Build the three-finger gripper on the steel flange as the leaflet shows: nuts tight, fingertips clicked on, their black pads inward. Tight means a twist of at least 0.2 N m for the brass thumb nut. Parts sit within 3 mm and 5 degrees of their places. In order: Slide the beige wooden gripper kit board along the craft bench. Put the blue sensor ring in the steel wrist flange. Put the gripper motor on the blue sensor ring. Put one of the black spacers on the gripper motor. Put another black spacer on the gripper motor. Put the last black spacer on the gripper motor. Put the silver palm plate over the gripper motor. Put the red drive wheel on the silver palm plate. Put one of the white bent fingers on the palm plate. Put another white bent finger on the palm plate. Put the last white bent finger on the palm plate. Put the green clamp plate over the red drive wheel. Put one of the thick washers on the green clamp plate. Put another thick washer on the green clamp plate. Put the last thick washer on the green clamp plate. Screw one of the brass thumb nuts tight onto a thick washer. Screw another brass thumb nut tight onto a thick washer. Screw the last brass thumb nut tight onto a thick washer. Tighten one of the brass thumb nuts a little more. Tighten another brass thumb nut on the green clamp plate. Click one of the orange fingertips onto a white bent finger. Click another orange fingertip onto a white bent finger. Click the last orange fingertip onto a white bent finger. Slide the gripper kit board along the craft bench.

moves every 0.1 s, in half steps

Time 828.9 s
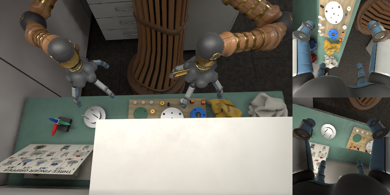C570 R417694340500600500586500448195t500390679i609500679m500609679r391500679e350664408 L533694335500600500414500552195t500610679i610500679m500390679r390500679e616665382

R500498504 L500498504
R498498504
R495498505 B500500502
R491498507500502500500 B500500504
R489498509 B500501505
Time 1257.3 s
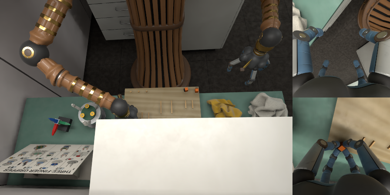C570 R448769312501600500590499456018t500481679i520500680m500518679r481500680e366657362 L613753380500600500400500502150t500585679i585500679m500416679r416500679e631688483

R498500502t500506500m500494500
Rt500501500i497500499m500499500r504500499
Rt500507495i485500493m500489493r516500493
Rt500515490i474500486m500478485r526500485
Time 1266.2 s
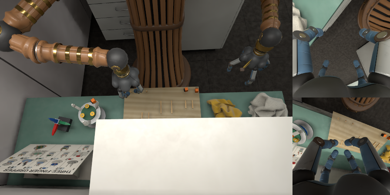C570 R459720344499600500590500456035t500473679i528500678m500528678r472500678e356629363 L613753380500600500400500502150t500585679i585500679m500416679r416500679e631688483

R598522524500476500500e587526436
R596530524500476498500e588530445
R592538522500476498500e589530451
R586546521500478498500
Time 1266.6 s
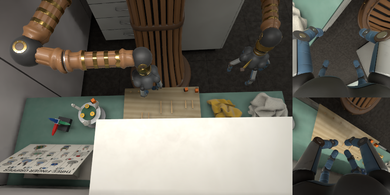C570 R480727349499600501596501473035t500473679i528500678m500528678r472500678e376635349 L613753380500600500400500502150t500585679i585500679m500416679r416500679e631688483

R584550523498478498500
R584552521498476498500
R582554520498476498500e592536475
R582556520500476498500e593532479
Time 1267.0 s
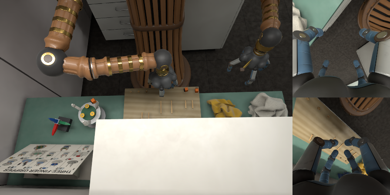C570 R499740353499600500600501491035t500473679i528500678m500528678r472500678e396644342 L613753380500600500400500502150t500585679i585500679m500416679r416500679e631688483

R584554521498476498500
R584554523498478498500
R582554520498478498500
R580552518498478498500e591530499
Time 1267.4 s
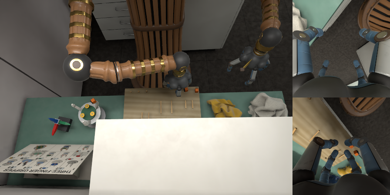C570 R516751356499600500600501506035t500473679i528500678m500528678r472500678e417652340 L613753380500600500400500502150t500585679i585500679m500416679r416500679e631688483

R576550520500478498500e586524503
R563540516500482498500
R543528511498488498500
R519514506498494498500
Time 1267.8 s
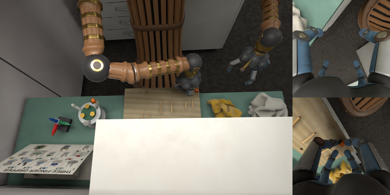C570 R531761360499600500598501520035t500473679i528500678m500528678r472500678e433657341 L613753380500600500400500502150t500585679i585500679m500416679r416500679e631688483

R504502502
hold
hold
R498510500
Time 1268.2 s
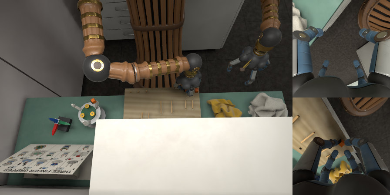C570 R531761360500600500598500520035t500473679i528500678m500528678r472500678e434657341 L613753380500600500400500502150t500585679i585500679m500416679r416500679e631688483

R498524500498500498500
R498528502
R496524503
R498520502
